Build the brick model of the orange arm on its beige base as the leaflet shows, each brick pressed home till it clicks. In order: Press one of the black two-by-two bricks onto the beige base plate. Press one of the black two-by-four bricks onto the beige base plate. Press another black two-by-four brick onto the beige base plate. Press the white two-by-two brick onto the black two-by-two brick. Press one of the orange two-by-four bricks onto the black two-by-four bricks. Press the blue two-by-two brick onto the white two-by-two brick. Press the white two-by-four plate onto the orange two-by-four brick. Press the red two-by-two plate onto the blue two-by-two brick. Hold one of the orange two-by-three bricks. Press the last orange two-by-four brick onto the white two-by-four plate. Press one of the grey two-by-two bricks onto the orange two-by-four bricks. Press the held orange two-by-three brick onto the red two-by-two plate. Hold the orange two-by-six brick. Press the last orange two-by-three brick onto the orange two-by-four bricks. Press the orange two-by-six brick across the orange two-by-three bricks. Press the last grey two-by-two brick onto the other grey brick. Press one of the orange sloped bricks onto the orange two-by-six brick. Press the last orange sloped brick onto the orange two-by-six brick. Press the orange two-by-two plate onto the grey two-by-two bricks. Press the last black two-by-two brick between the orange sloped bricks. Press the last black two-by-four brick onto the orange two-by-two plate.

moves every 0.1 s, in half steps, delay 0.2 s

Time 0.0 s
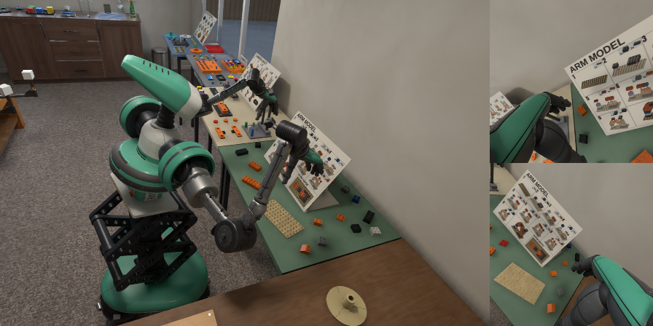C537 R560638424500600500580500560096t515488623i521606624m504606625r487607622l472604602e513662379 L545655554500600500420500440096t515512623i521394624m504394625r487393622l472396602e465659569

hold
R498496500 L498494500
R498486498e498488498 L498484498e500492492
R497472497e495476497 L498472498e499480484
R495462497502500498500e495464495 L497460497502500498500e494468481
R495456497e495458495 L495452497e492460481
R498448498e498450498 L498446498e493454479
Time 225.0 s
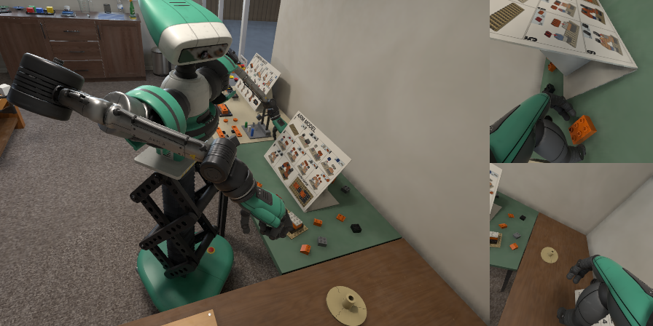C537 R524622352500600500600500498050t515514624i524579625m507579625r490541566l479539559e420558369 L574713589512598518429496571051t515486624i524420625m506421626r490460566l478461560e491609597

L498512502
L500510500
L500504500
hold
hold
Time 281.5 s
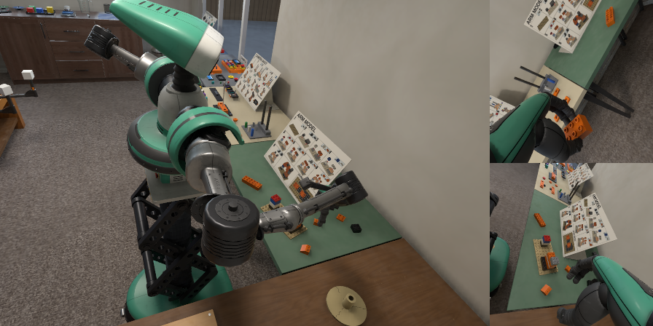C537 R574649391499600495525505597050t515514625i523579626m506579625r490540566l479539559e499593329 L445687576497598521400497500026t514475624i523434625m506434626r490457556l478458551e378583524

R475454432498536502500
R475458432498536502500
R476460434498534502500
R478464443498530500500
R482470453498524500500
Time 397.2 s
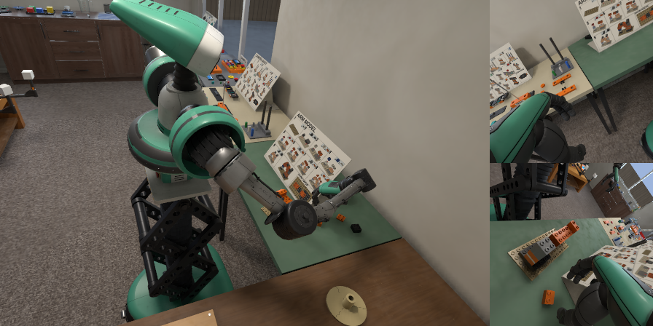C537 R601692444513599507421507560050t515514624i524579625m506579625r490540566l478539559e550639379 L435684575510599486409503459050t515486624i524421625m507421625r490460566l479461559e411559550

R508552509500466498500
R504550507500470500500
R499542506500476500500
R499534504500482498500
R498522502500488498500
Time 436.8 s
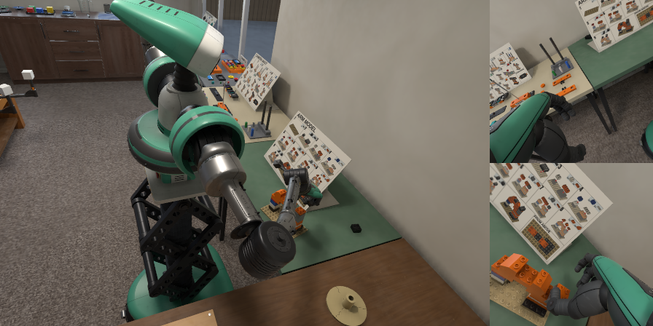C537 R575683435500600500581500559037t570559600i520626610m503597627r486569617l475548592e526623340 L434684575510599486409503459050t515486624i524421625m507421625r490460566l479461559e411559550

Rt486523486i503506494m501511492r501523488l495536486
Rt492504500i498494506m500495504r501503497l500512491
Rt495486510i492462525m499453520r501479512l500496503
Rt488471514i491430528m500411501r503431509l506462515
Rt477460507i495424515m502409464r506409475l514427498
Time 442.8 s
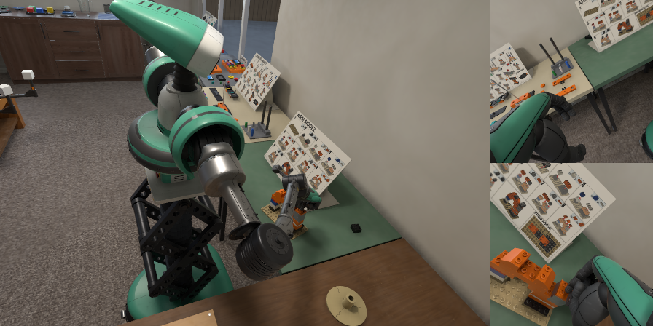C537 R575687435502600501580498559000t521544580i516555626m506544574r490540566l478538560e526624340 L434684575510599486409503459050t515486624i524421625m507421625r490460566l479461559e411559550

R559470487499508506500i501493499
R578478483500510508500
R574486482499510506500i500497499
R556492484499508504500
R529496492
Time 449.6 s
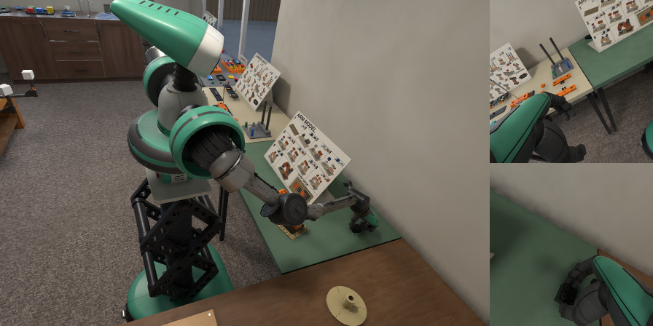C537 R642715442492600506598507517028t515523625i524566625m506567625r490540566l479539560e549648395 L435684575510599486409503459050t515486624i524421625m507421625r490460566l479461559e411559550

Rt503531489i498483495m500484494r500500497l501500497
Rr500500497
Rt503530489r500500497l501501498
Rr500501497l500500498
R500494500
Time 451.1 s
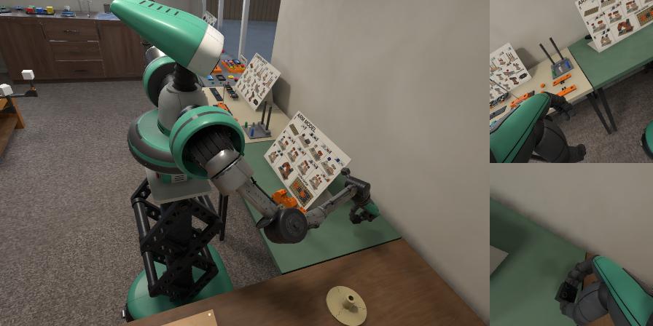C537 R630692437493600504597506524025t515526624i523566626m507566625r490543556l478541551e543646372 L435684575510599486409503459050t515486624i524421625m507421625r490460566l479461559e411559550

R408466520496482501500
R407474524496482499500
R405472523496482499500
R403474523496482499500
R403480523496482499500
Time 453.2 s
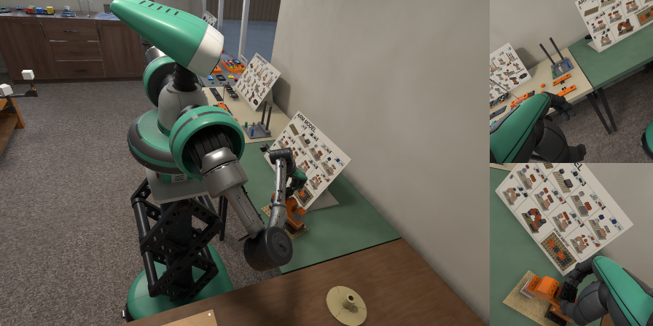C537 R564680452499600493579505561025t515526624i523566626m507566625r490543556l478541551e532645357 L435684575510599486409503459050t515486624i524421625m507421625r490460566l479461559e411559550

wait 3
R502502500
R502504500
R500504500
R500504500502500500500
R498506500
R498506498500502498500
R500506500
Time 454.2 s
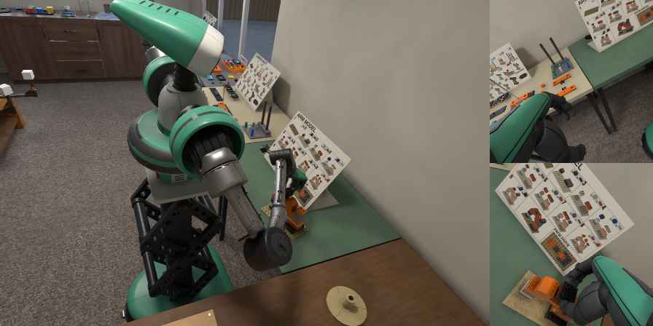C537 R564682452500600493579504561025t515526624i523566626m507566625r490543556l478541551e531645356 L435684575510599486409503459050t515486624i524421625m507421625r490460566l479461559e411559550

R500504500
hold
hold
R500500500
hold
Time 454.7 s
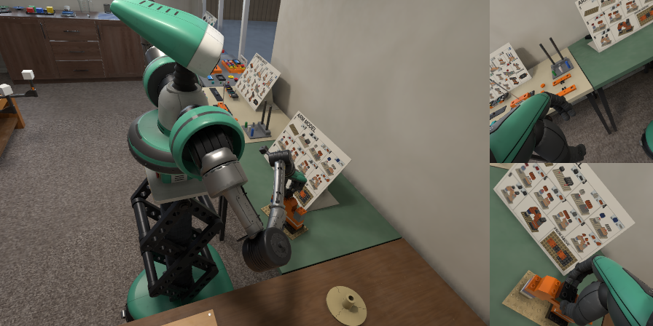C537 R564683452500600493579504561025t515526624i523566626m507566625r490543556l478541551e531646357 L435684575510599486409503459050t515486624i524421625m507421625r490460566l479461559e411559550

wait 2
R500500502502500500500
R500500502502500502500
R500500502502500502500i499484495m498484493
R500500502502500502500
R500500500502500502500
R500502498505500503500
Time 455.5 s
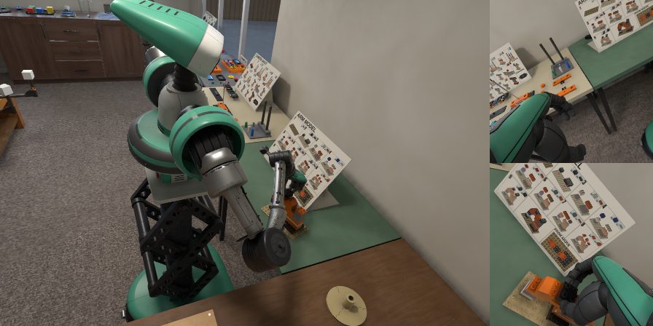C537 R564683453499600495579504561025t515526624i524566626m506566625r490543556l478541551e531646356 L435684575510599486409503459050t515486624i524421625m507421625r490460566l479461559e411559550

R500504498505500503500
R502504498505500503500
R502504500505500503500e502488491
R502502500505500503500
R502502498505500503500
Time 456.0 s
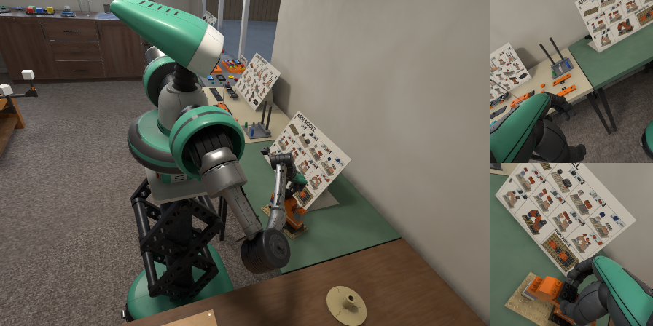C537 R564684452497600499579503561025t515526624i524566626m506566625r490543556l478541551e530644354 L434684575510599486409503459050t515486624i524421625m507421625r490460566l479461559e411559550

R502504498503500503500
R502504498503500503500
R502502498505500503500
R502502498505500503500
R502502498505500503500
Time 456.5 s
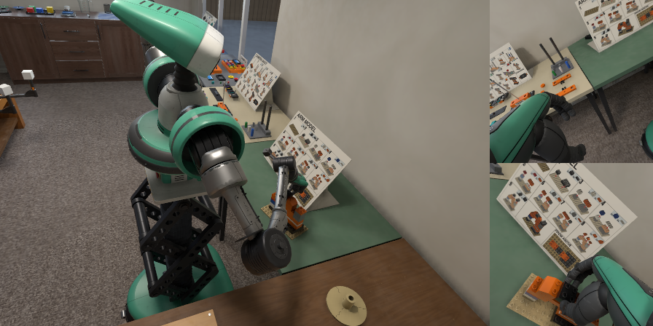C537 R564685452493600503579503561025t515526624i525566626m506566625r490543556l478541551e529642352 L434684575510599486409503459050t515486624i524421625m507421625r490460566l479461559e411559550

hold
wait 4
R500500500
R500502502
hold
R500504500
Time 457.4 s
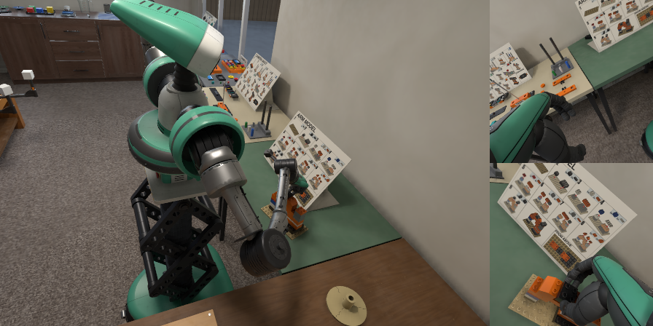C537 R565685452492600505579503561025t515526624i525566626m506566625r490543556l478541551e529641351 L435684575510599486409503459050t515486624i524421625m507421625r490460566l479461559e411559550

hold
R500504498
hold
R500504500
hold
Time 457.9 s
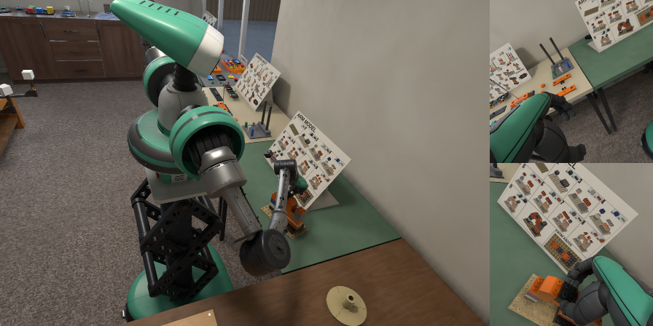C537 R565686452492600505579503561025t515526624i525566626m506566625r490543556l478541551e529642351 L435684575510599486409503459050t515486624i524421625m507421625r490460566l479461559e411559550

R502504502
hold
R500504500
R500506500
hold
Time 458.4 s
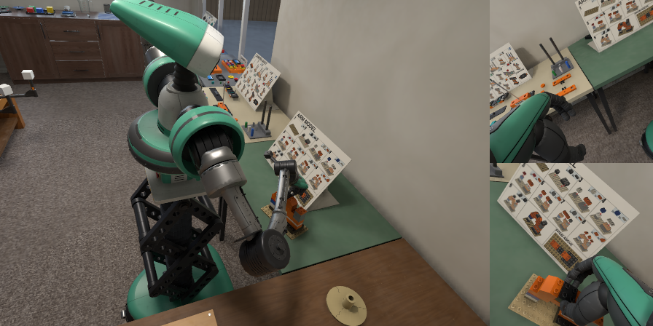C537 R565687452492600505579503561025t515526624i525566626m506566625r490543556l478541551e529642352 L434684575510599486409503459050t515486624i524421625m507421625r490460566l479461559e411559550

R500508498
hold
R500510500i497484494
R498510500
R498512498
R500514498
R500514498
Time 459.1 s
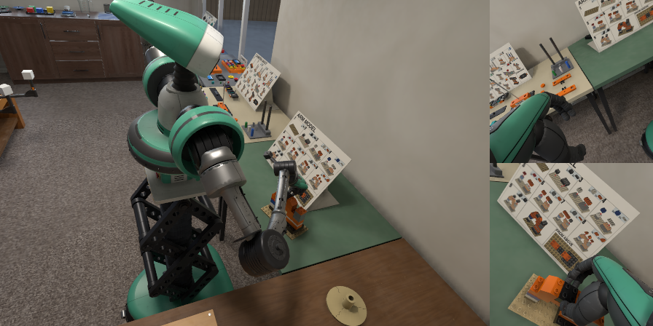C537 R565687452493600505579503561025t515525624i523566625m506566625r490543556l478541551e528642352 L434684575510599486409503459050t515486624i524421625m507421625r490460566l479461559e411559550

R498514500
hold
R500516498
R500518498
R498520498i498485495m500486494
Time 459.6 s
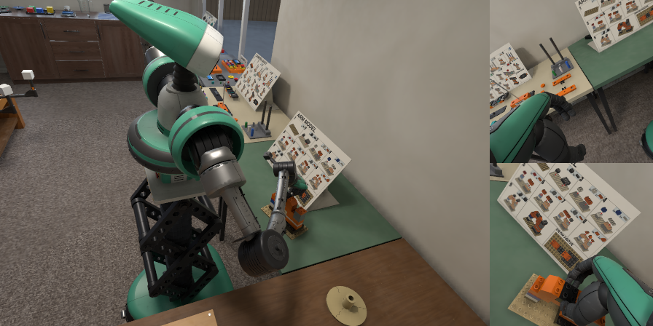C537 R565688452493600505579502561025t515525624i523565625m505565624r490543556l478541551e528643352 L434684575510599486409503459050t515486624i524421625m507421625r490460566l479461559e411559550

hold
R500522498
hold
R499524496
hold
R499526496
hold
R499526496
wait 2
R499520496
R499514496
R499508496
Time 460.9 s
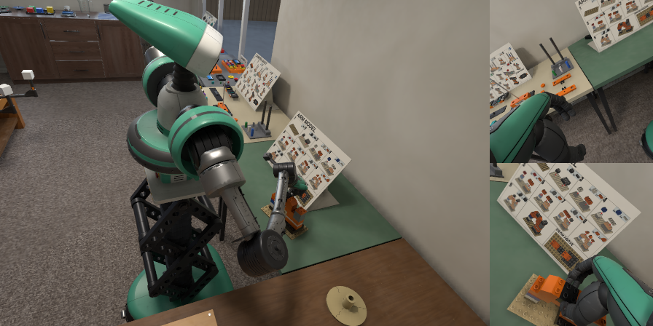C537 R565688453493600505579502561025t515524624i523565624m506565624r490543556l478541551e528643352 L434684575510599486409503459050t515486624i524421625m507421625r490460566l479461559e411559550

R497504497
R497504497
hold
hold
R500500500500500500500
hold
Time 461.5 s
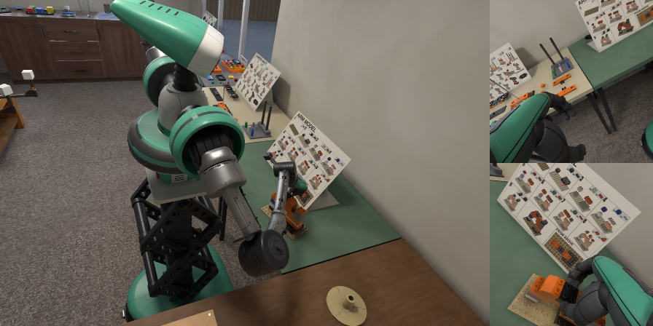C537 R565688452493600505579502561025t515524624i523565625m506565624r490543556l478541551e528642351 L434684575510599486409503459050t515486624i524421625m507421625r490460566l479461559e411559550

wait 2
Rt502520495i499491498m500492498
Rt500503500i500498500m500498500
Rt500499500i500501500m500501500
Rt500499500i500501500
Rt500499499i500502499m500502499
Rt500498500i500502500m500502500
Rt500494499i500508500m500508500r500498502l500499502
Rt500492500i500511501m500511501r500499504l500499503
Rr500498507l501498506
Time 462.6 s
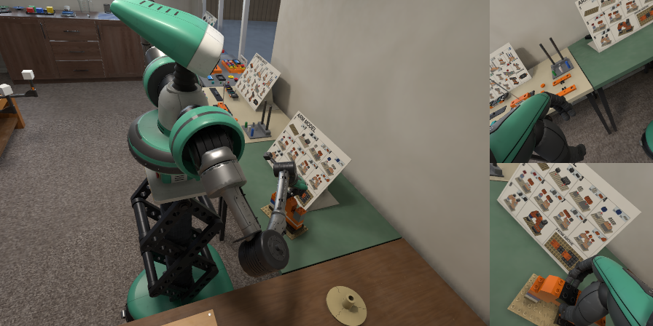C537 R565688452493600505579503561039t515518624i523572625m506572624r490542557l478541552e528642352 L435684575510599486409503459050t515486624i524421625m507421625r490460566l479461559e411559550

Rt500497500l501500504
Rm500502500r500500504l501500502
Ri500501500r500500502l500500502
Rr500500502
R500498498t500501501l500500502
Rr500500502
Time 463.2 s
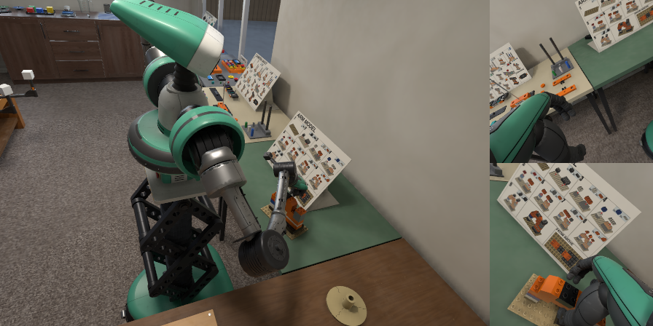C537 R565688452493600505579503561050t515514624i523579625m506579625r490541565l478540558e528642352 L435684575510599486409503459050t515486624i524421625m507421625r490460566l479461559e411559550

R500496498498500502500
R500494498r500499501l501499501
R500492500500500500500
R500492500
R500490500
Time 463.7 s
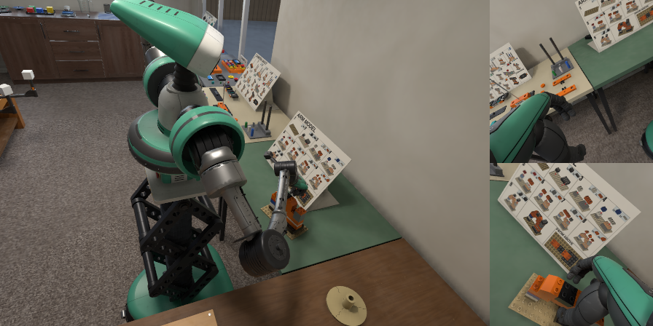C537 R565687452492600505579504561049t515515625i523579625m506579625r490540566l479539559e529642351 L435684575510599486409503459050t515486624i524421625m507421625r490460566l479461559e411559550

R500490500
hold
R500498500
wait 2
R500490500
R500482498
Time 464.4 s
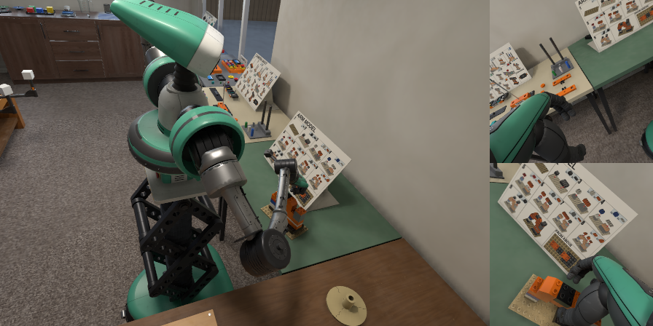C537 R564685452492600505579504561049t515515625i523579625m506579625r490540566l479539559e529641351 L435684575510599486409503459050t515486624i524421625m507421625r490460566l479461559e411559550

R504476491500498498500
R510472481
R519470465500498498500
R526470449500496498500
R532474432498494498500
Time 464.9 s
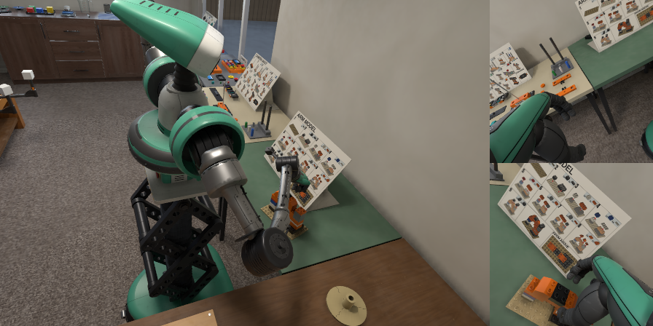C537 R566679449493600504578503562049t515515625i523579625m506579625r490540566l479539559e529635347 L435684575510599486409503459050t515486624i524421625m507421625r490460566l479461559e411559550

R534480421496494499500
R529484418496492499500e487314470 Le500500500
R525486417498492498500e478314492
R526488413497494497500
R522494411497494497500
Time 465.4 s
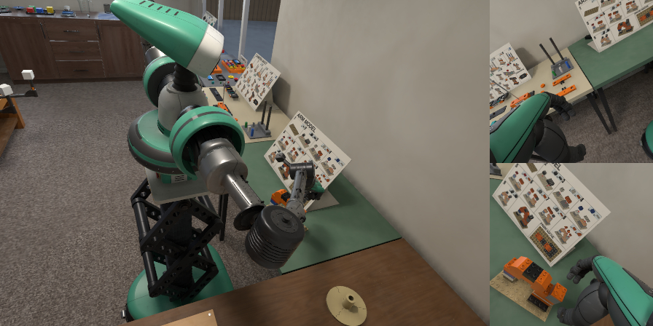C537 R574674429495600501574503567049t515515625i523579625m506579625r490540566l479539559e526594338 L435684575510599486409503459050t515486624i524421625m507421625r490460566l479461559e411559550

R518496412500494498500
R518498412500494498500e472424520
R516500421499494496500
R512500430499494496500
R508502443502496498500
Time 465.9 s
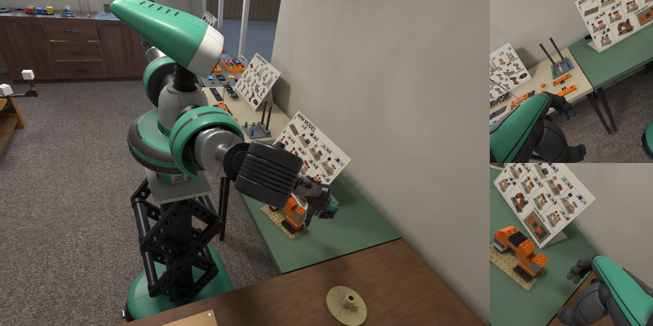C537 R579672406498600500571502571049t515515625i523579625m506579625r490540566l479539559e517570342 L435684575510599486409503459050t515486624i524421625m507421625r490460566l479461559e411559550

R506502460502496498500
R503502475
R500500490498498500500
R500500500
R500500502
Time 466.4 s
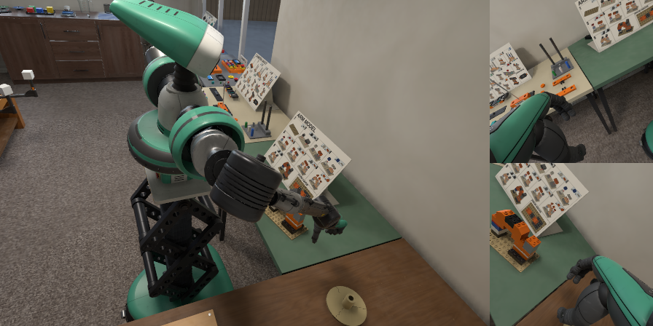C537 R581673394500600500568500573049t515515625i523579625m506579625r490540566l479539559e510576336 L434684575510599486409503459050t515486624i524421625m507421625r490460566l479461559e411559550

hold
B500501498
B499503491
B498505481
B498508471
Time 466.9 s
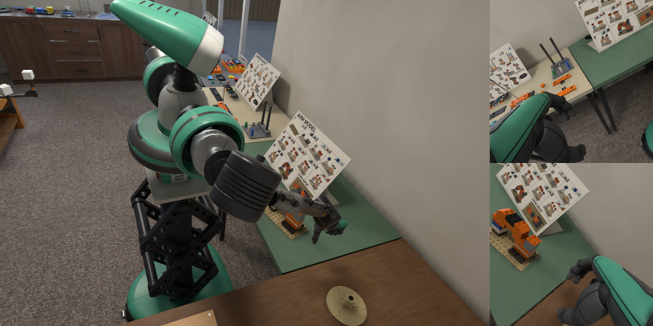C537 R581673394500600500569500573049t515515625i523579625m506579625r490540566l479539559e508576336 L435684575509599486408503460050t515486624i524421625m507421625r490460566l479461559e412559551

B497512462
B496515454
B496517445
B496519438
B495520432
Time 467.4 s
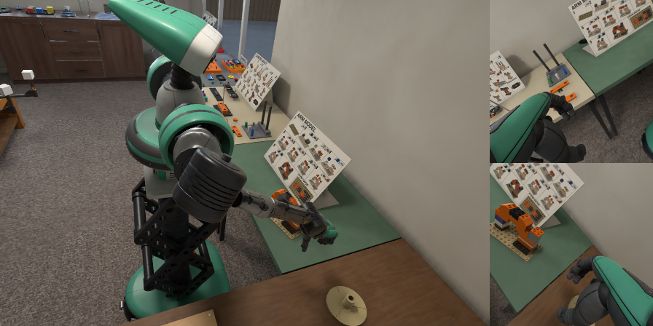C537 R566673381500600500579500561049t515515625i523579625m506579625r490540566l479539559e486576336 L451684584507599485403503475050t515486624i524421625m507421625r490460566l479461559e424559563

B495522427
B495523423
B495524420
B494525419
B494525419
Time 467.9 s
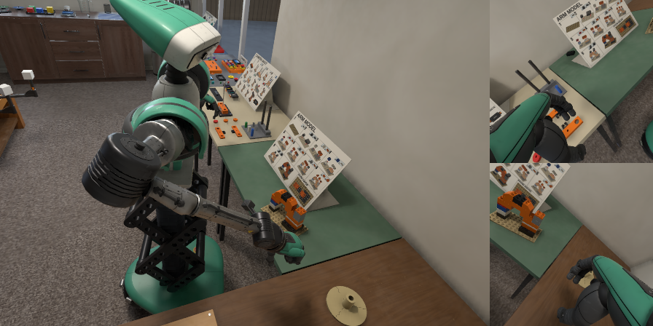C537 R536673365500600500593500537049t515515625i523579625m506579625r490540566l479539559e447576344 L482684592503599483400503503050t515486624i524421625m507421625r490460566l479461559e450559579

B495524421
B495523424
B495522427
B495520432
B495519439
